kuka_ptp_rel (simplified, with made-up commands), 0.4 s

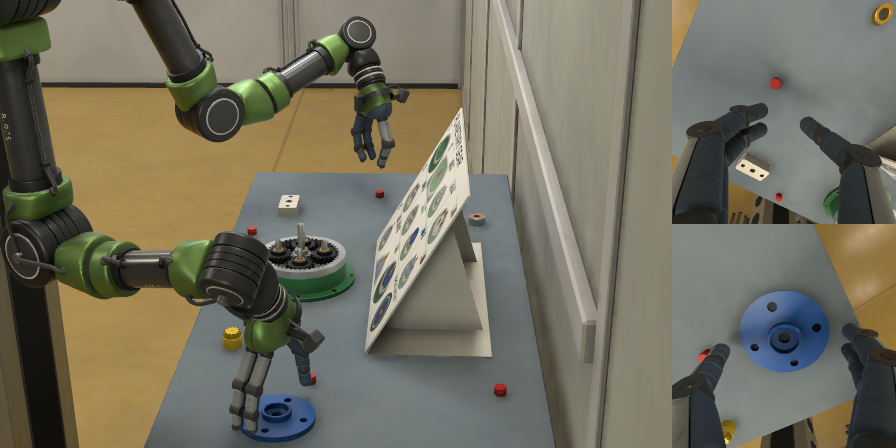R joints 25 -3 107 41 -100 100, 439 -305 37, 0 0 -100, -43 -90 0, 120, tips 0 -68 146, 12 68 147, -12 70 148. L joints 45 17 93 42 -108 99, 467 507 98, 0 0 -100, 64 -77 0, 34, tips 0 26 145, 12 -25 147, -12 -25 147. Torso joints 668. Base. Camera 748 -1570 852, -16 91 -39, 99 16 -2

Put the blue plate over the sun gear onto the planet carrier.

R: PTP_REL {A1 -0.09, A2 -0.05, A3 -1.87, A4 -0.20, A5 1.51, A6 -1.19}
R: GRIP(117.1)
R: SET_thumb({thumb_x 0.0, thumb_y 0.1, thumb_z -0.9})
R: SET_index({index_x 0.0, index_y -0.7, index_z -0.6})
R: SET_middle({middle_x 0.0, middle_y -1.1, middle_z -0.3})
L: PTP_REL {A1 0.81, A2 1.40, A3 -7.01, A4 -0.82, A5 3.72, A6 -3.89}
L: GRIP(33.4)
